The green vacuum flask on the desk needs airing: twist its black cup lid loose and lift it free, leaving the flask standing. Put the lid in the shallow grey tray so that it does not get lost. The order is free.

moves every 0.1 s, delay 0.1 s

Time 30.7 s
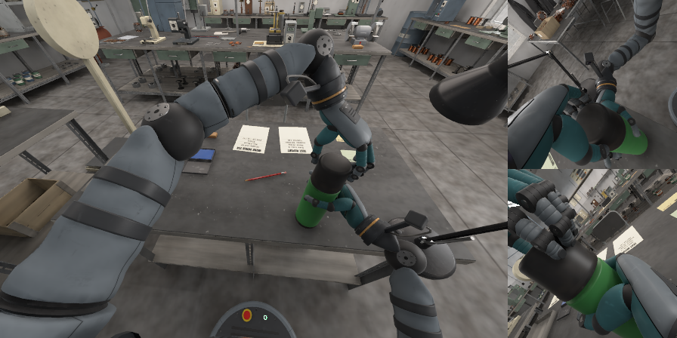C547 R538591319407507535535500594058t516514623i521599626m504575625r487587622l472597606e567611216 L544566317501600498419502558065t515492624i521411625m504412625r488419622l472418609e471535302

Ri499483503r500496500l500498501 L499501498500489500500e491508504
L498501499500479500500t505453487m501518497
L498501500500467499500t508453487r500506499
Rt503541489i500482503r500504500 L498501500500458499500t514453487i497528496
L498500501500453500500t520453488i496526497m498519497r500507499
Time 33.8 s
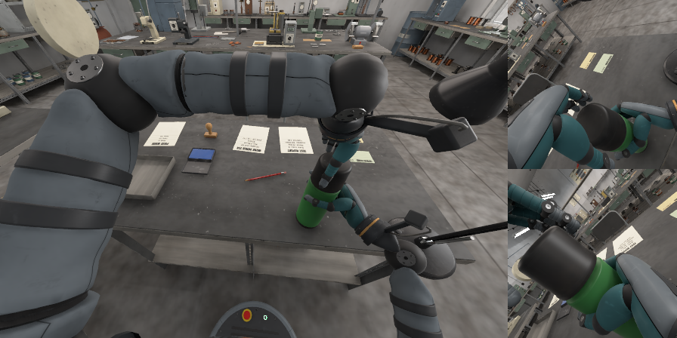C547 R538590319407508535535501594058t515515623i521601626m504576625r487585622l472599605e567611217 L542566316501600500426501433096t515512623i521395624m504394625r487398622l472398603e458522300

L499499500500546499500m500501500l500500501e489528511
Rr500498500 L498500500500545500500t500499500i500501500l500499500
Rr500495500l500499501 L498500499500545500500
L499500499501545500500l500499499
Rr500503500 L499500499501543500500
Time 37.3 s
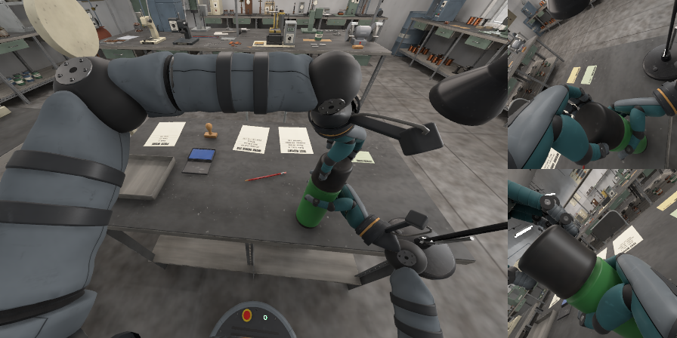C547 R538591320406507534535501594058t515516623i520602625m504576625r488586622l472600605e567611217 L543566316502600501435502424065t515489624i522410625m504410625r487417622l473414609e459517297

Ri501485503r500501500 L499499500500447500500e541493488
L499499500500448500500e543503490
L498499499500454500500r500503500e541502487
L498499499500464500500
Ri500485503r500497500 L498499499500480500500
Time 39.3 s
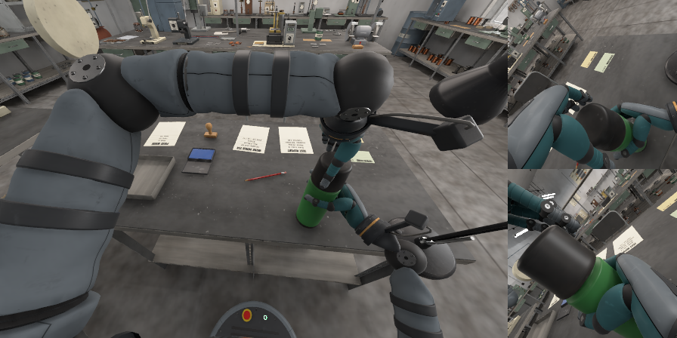C547 R538590319407507535535500594058t515516623i521603625m504576625r488583622l473600605e567611217 L543565316501600500428501431096t515513623i521396625m504394625r487396622l472398604e458522300

L499499500500546499500e489528511
L499499500500546500500t500498501l499500500
L499500499501546500500i500501500m500501500l500501501
Rr500496500 L499500498501545500500
L499500498501542500500l501500500
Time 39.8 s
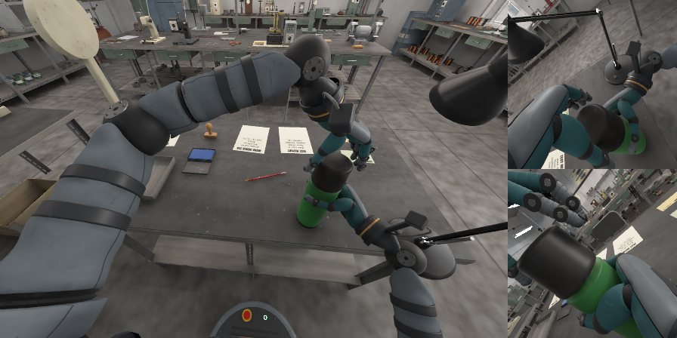C547 R538591319407507535535500594058t515516623i521603625m504576625r488587622l472600605e567611216 L544565317501600499401501510096t515510624i521396625m504394625r487395622l472397603e460536304

Rr500499500 L499500498500534499500m500501500l500499500
Rr500504500 L498500499500518499500
L498500499
L498499499501501500500
Rr500495500
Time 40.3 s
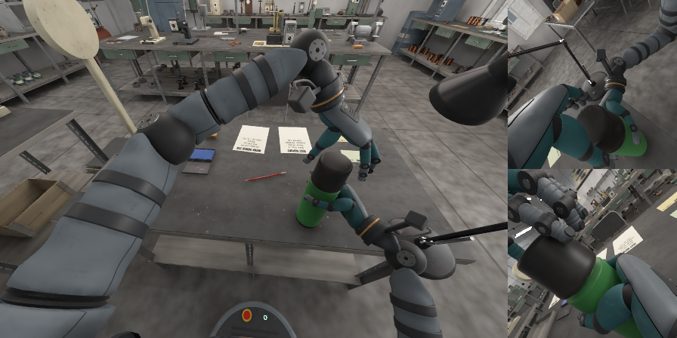C547 R538591319407507535535500594058t515516623i521603625m504576625r488588622l472600605e567611216 L544565316502600498409502541096t515511624i521396624m504395625r487395622l472396603e466538303

hold
L499500499500502500500t500496501i500508501m500505500r501503500l500502501
Rt504539490r500504500l499498501 L498501499500508500500t500491501i500514501m500510500r501509500l500506503e508494497
L498501499500512500500t500488501i500514501m500512500r500511500l500507504e511493496
L498500499501510500500t500489500i500512500m500512500r500511500e512498497
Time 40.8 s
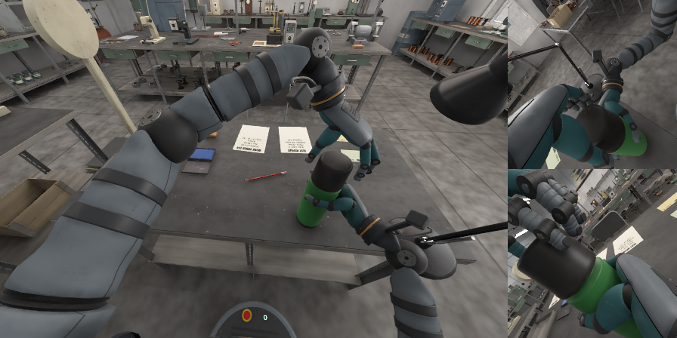C547 R538590319407508535535500594058t515516623i521603625m504576625r488586622l472600605e567611217 L544565317501600498414502551080t515502625i521409625m504404625r488404622l472401605e469536302

Rr500499500l500497502 L498500498500507500500t500490500i500511500m500512500r500511500l500505502e510502498
Rr500494500 L498500499500505500500t500490500i500499500m500512500r500511500l501508503
L498500499500500500500t500501500m500512500r500511500l500509502
Rr500503500l500499500 L498500499500488500500t499487500i500507500m500502500r500504500l500509502
Rl500501500 L498500499501475500500t501469497i500518499m500506499
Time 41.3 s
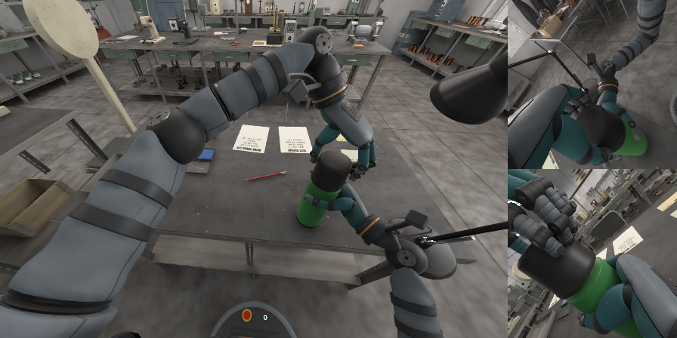C547 R538590319407507535535501594058t515516623i521603625m504576625r488583622l472598606e567611217 L544565316501600498414502551069t515497625i521412626m504414626r488419622l472413609e469537302

L497500500501464500500t503452490i500525497m500510498
Rr500497500l500492503 L498499499500458500500i499525497m500514498
Rr500494500l500501500 L499499499499455500500t504455489i499527496m500516497r500501500l500502500e476480498
L499499499500454500500i499528496m501517497r500502500e484472494
Rr500503500l500494503 L499499498500454500500e495470491
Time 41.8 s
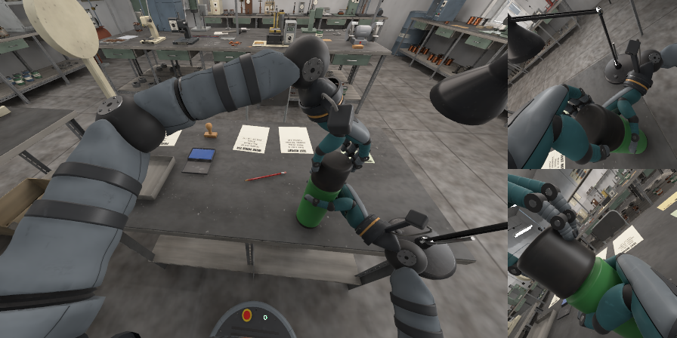C547 R538591319406507534535501594058t515516623i520603625m504576625r488583622l472600605e567611216 L543566317502600500403502476065t515492625i522412625m504412625r488418622l472417610e455529302

Rt503539490l500497501 L498500499499454500500r500507499e505471489
L499500499499452500500
R500499499500501500500t502540490r500501500l500497501 L499500499500449500500
Ri501486503r500496500 L499499499500447500500
L499499499500447499500t503455489i498528496m500517497r501504499e542494487
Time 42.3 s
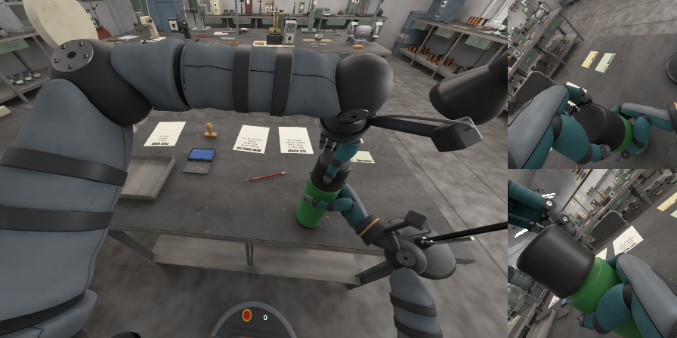C547 R538591319407508535535500594059t516515623i520602625m504575625r488586622l472598606e567611216 L542565316501600501461501408065t517492625i522412625m504412625r487420622l472417609e465514295

Rr500498500 L499500498500451499500r501502500e541504490
Rr500504500 L498500498500458500500
L498498498500473500500
L498496498500489500500r500504499
Ri500486503r500495499 L498496499
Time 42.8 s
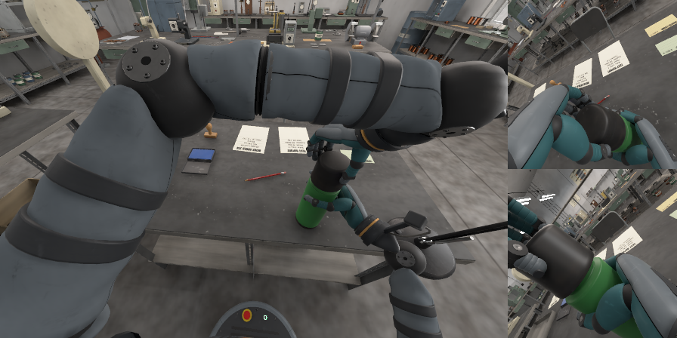C547 R538591320407508535536500593059t516514623i521601626m504575625r488588622l472598606e566611216 L542565316501600502522502402065t517492625i521412625m504413625r488420622l472417609e480515290

hold
Rr500497500 Lr501502500
Rr500504500l501497501
hold
Lt501455488r500504500
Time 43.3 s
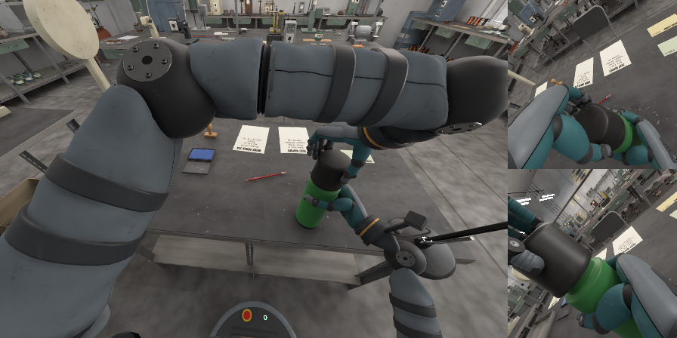C547 R538591319407507535535500594058t516515623i521601626m504575625r488586621l472598606e567611216 L542564316501600502522502402065t517492625i521412625m504413625r488420622l472417609e481515290

hold
Rr500498500 L498499498
Lt500455489r501502500
hold
Rt501541490r500502500
hold
L498496499
Rt501541489r500498500 L498486499500501500500
L497472499500503500500
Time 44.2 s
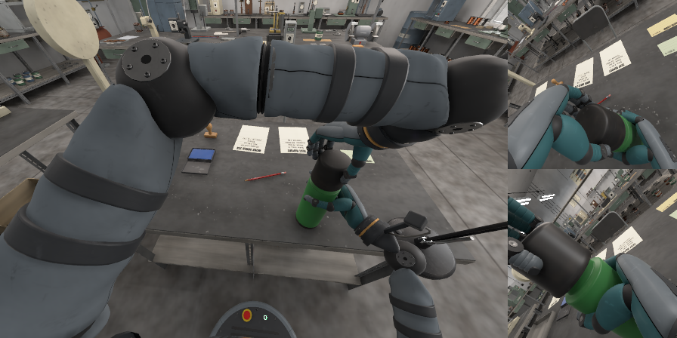C547 R538591319407508535536500593058t516514623i521601626m504575625r488587621l473598606e567611216 L542563315501600502522502402065t517492625i521412625m504413625r488420622l472417609e480514289

L493456499500509500500e490479489
Rr500502500l500497501 L483451502500512500500e478474489
L464466507t500455489r501504499e463482500
L447487512500500500500e451493510
R498499500r500498500 L440502515500497500500e447500511
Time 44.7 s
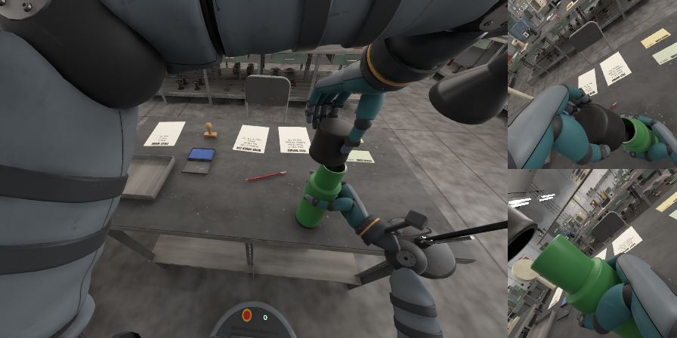C547 R538590320407507535535500594058t516515623i521601626m504575625r488587621l472598606e567611217 L531544318501600502509502400065t516492625i521413625m504412625r488420622l472417609e464504288

L440510515500496500500
L443517513500495500500
Rr500502500 L444521512500495501500
L444522513500495501500
L443522514500495500500e453517495
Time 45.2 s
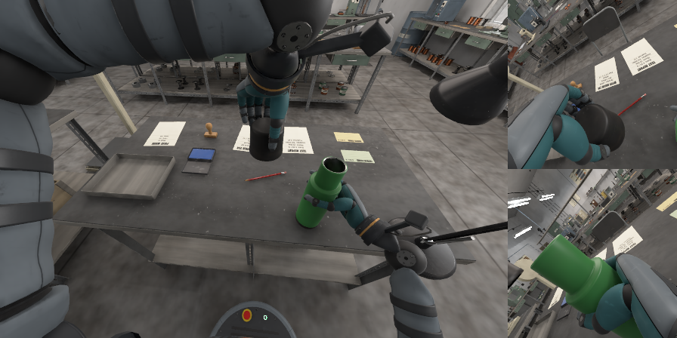C547 R538590319407507535535501594058t516515623i521601626m504575625r488586621l472598606e567611216 L500552326501600502518502402065t515492625i521413625m504412625r488420622l472417609e435511291

Rr500498500 L443522514500495500500e454518491
L444522513500495500500e457521489
L444522513500495501500e460523487
Rr500502500 L445522514500495501500e463527486
L445521513500495500500
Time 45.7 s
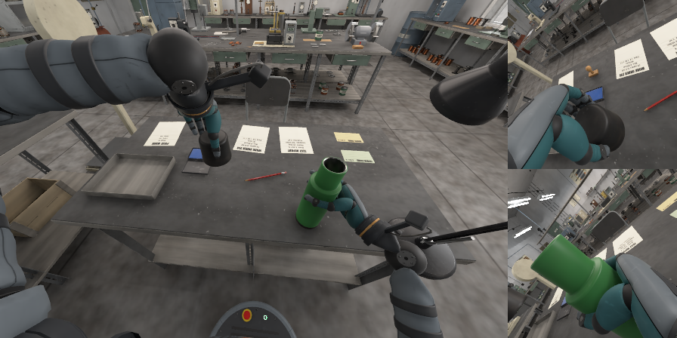C547 R538590319407507535535501594058t516515623i521601626m504575625r488585621l472598606e567611216 L469565334501600502527502404064t515492625i521413625m504413625r488420622l472417609e412523284

L445521513500495500500
Ri501486503r500498500 L445521513500495501500
L445522514500495501500
L445522514500495500500
Rr500502500 L445522514501495500500e485515481
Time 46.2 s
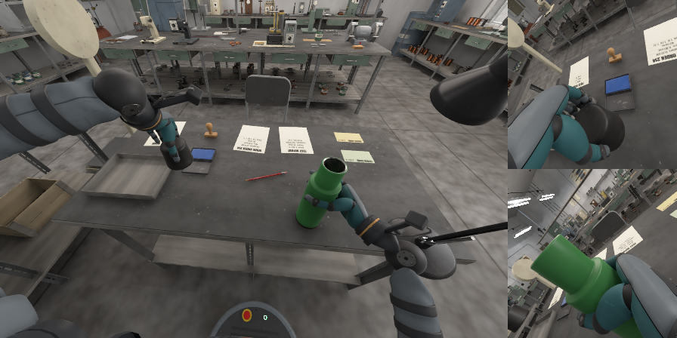C547 R538590319407507535535501594058t516515623i521600626m504575625r488585621l472598606e568611216 L439577342501600501536501407064t515492625i521413625m504413625r488420622l472417609e397536272

L445522513501495501500e489511483
L446521513501495501500
Rt500541490r500498500 L446521514501495500500
L448524514500495500500t503455489i498528496r500505499
L453531512500496500500
